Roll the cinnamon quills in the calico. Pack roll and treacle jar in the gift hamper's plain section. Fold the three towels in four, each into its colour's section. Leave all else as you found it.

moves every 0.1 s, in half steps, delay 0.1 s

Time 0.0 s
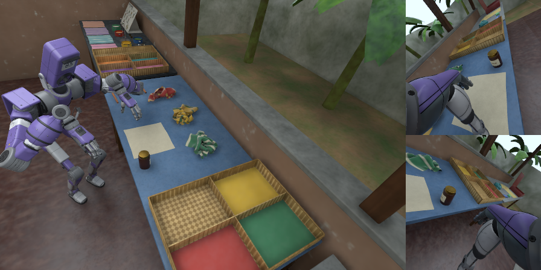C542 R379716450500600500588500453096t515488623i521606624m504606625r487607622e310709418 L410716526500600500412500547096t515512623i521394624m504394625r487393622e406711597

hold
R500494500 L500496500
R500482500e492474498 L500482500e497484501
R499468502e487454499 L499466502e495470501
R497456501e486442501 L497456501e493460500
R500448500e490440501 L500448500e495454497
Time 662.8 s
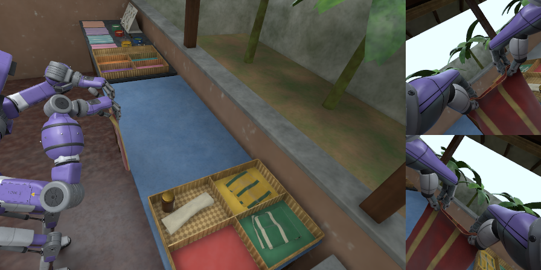C542 R420651437535588532565453560000t516542623i522555626m504554624r487549621e404665349 L407651465547588507413547488000t515458624i522445626m504446625r487451621e329664510

B500498500
B500498500
B500495500
B500493500
B500490500
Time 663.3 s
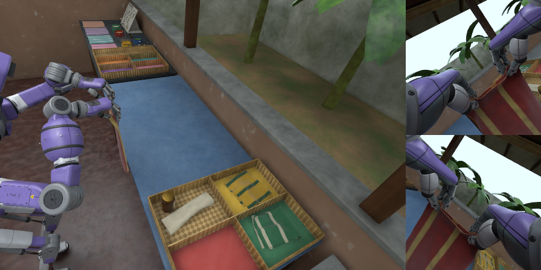C542 R421651436535588532565453560000t516542623i522555626m504554624r487549621e405665347 L408651464547588507413547487000t515458624i522445626m504446625r487451621e330664508

B500488500
B500486500
B500484500
B500482500
B500480500
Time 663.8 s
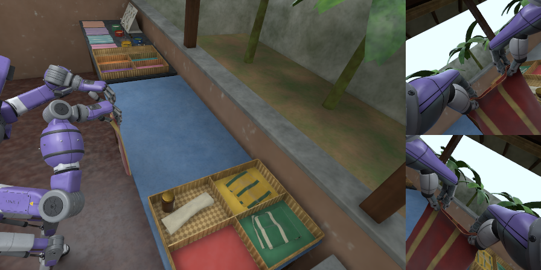C542 R423651430535588532565453560000t516542623i522555626m504554624r487549621e408665342 L411651458547588507413547487000t515458624i522445626m504446625r487451621e333664503

B500478500
B500476500
B500474500
B500473500
B500471500
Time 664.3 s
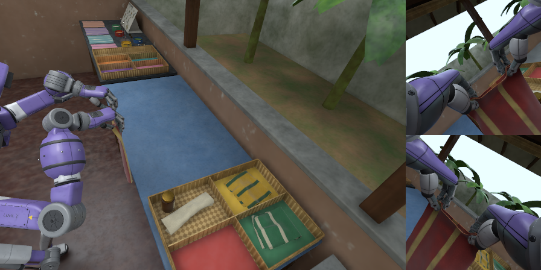C542 R429651419535588532565453560000t516542623i522555626m504554624r487549621e413665331 L416651447547588507413547487000t515458624i522445626m504446625r487451621e338664492

B500469500
B500468500
B500466500
B500466500
B500464500
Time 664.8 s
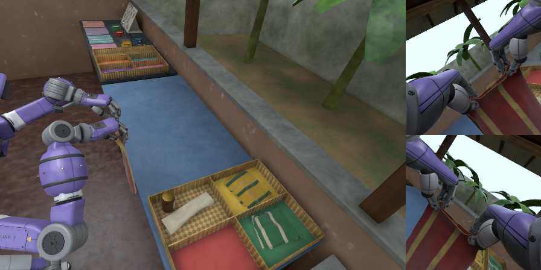C542 R436651404535588532565453560000t516542623i522555626m504554624r487549621e420665316 L423651432547588507413547488000t515458624i522445626m504446625r487451621e345664477

B500463500
B500462500
B500461500
B500460500
B500460500
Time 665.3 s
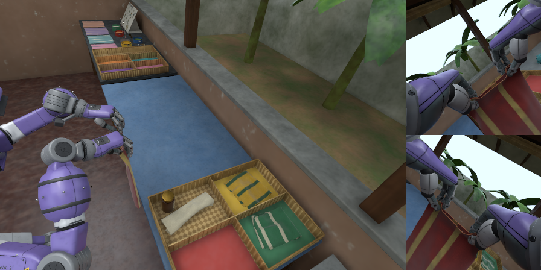C542 R444651386535588532565453560000t516542623i522555626m504554624r487549621e429665298 L432651414547588507413547487000t515458624i522445626m504446625r487451621e353664459

B500460500
B500460500
B500459500
B500459500
B500458500
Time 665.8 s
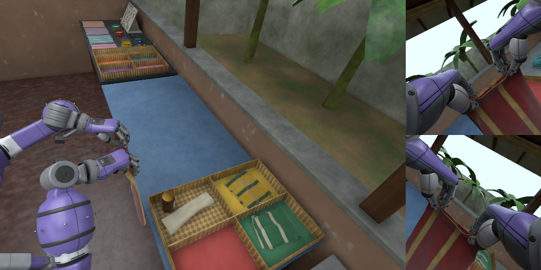C542 R454651367535588532565453560000t516542623i522555626m504554624r487549621e438665278 L441651394547588507413547488000t515458624i522445626m504446625r487451621e363664439

B500458500
B500459500
B500460500
B500460500
B500461500
